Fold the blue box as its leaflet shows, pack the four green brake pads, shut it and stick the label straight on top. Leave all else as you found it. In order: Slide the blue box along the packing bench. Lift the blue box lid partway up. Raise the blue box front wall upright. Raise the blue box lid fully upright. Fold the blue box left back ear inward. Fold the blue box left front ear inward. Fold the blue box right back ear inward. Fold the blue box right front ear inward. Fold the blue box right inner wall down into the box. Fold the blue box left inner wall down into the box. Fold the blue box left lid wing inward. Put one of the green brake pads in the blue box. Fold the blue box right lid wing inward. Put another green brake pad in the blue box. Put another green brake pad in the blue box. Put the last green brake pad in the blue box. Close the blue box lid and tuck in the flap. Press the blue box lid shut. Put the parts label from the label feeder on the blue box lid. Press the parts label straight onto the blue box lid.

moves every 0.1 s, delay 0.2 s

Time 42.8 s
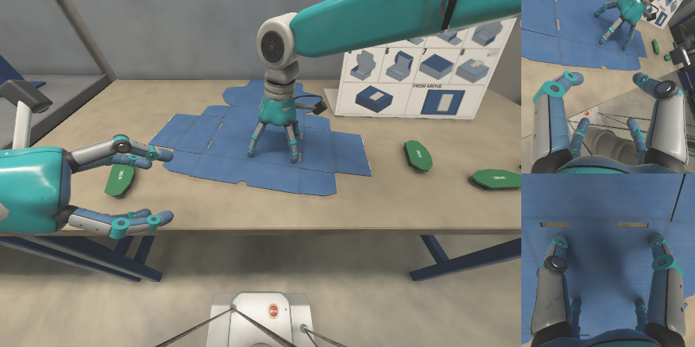C551 R509574336500600500418500443126t500426623i574500623m500573623r427500623e561495293 L464549282564562546550421536090t500552623i552500623m500449623r448500623e364509226 E500550

R502501497500499500500t500502500
R504501493500498500500
R506502491500497500500i498500501
R507501490500497500500m500499501
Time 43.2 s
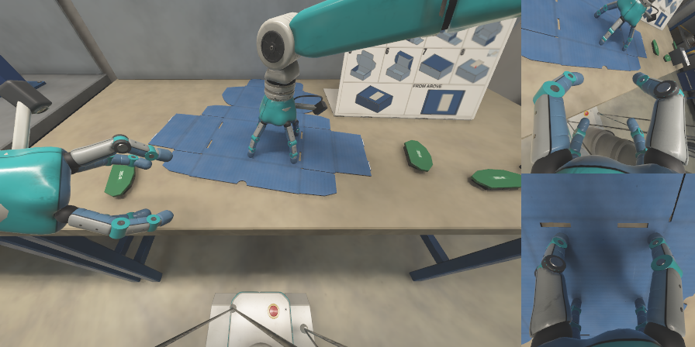C551 R509574336500600500418500443126t500427623i573500623m500573623r427500623e562495293 L464549282564561546549421536090t500552623i552500623m500449623r448500623e364509226 E500550

R507502490500497500500
R507502491500496500500t500500501m500498501
R508502490500496500500i501500500r502500501
R508502490500497500500
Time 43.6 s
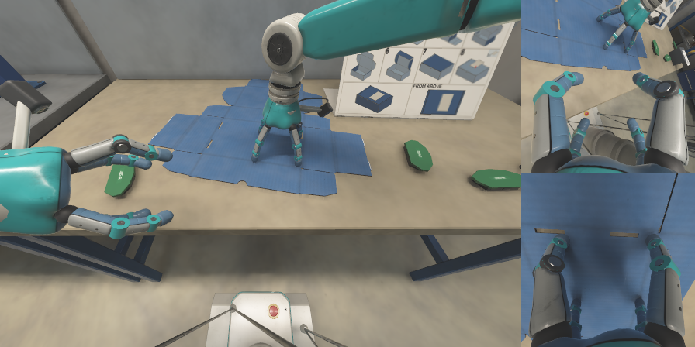C551 R511574332500600500421500439126t500428623i571500624m500573623r426500623e567495294 L464549282564561546550421536090t500552623i552500623m500449623r448500623e364508226 E500550

R508502490500497500500r503500500
R507502490500497500500i501500499
R507502491500497500500
R507502490500496500500
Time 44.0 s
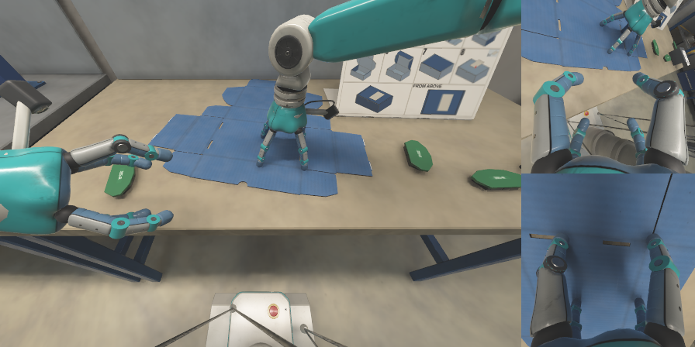C551 R514574329500600500424500435126t500427623i572500624m500572623r427500623e572495294 L464549282564561546550421536090t500552623i552500623m500449623r448500623e364508226 E500550

R508502490500496500500t500501500i502500499
R508502490500497500500m500499500
R507502490500497500500
R507502491500497500500i501500500
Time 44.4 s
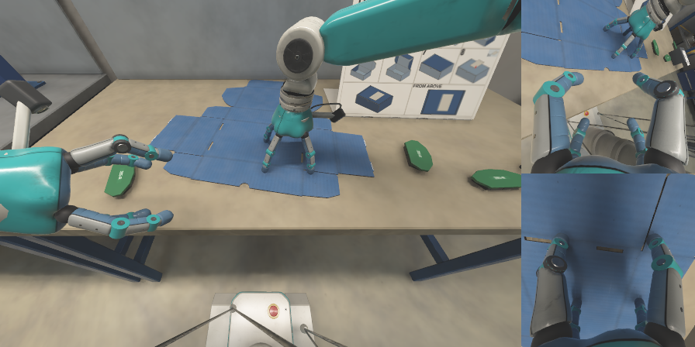C551 R516574326500600500427500431126t500427623i572500623m500572623r428500623e576495294 L464549282564561546550421536090t500552623i552500623m500449623r448500623e364508226 E500550

R505502493r500500501
hold
hold
R503489500 L497498518500498501500t500502500i503500500m500497500r498500500e504505505
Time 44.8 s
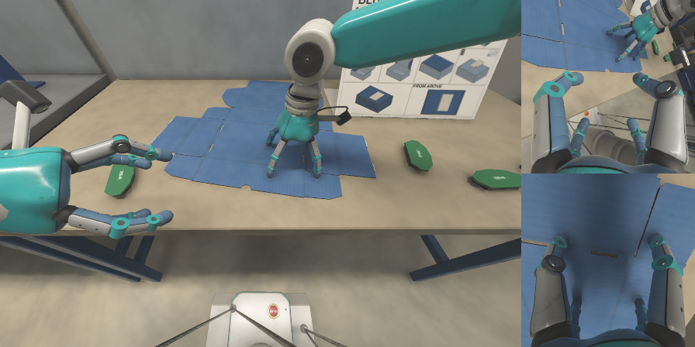C551 R518574323500600501430500429126t500427623i573500623m500572623r428500623e580495293 L464549282564561546550421536090t500552623i552500623m500449623r448500623e364508226 E500550

R504479503500501500500 L493497536499496502500t500511500i511500500m500489500r489500500
R506481509499506502500m500501500 L492496542498495502500t500519500i519500500m500481500r481500500
R509490512498510504500i499500500m500501500r500500499 L491496542499495501500t500518500i517500500m500482500r482500500
R510495512498512505500t500499500 L491496542499495501500
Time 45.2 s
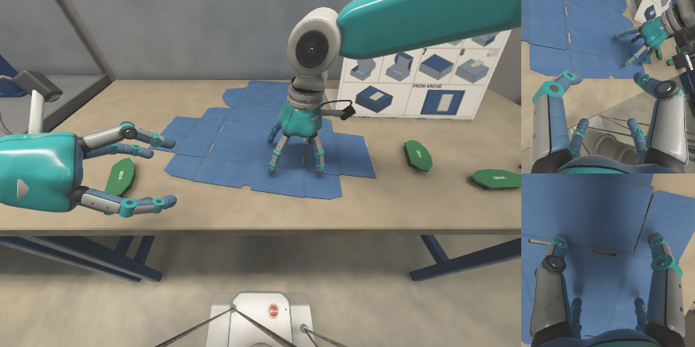C551 R519570323500600500430500429126t500428623i574500623m500572623r428500624e581492294 L462549289562563547550422538097t500555623i555500623m500445624r445500624e366509229 E500550

R510495513499512505500 L491497541499495502500
R509495513499511505500r499500500e508497500 L491497542499495502500
R509495513498512504500 L491497542499495501500t500499500
R510495513498512504500 L491496542499495501500
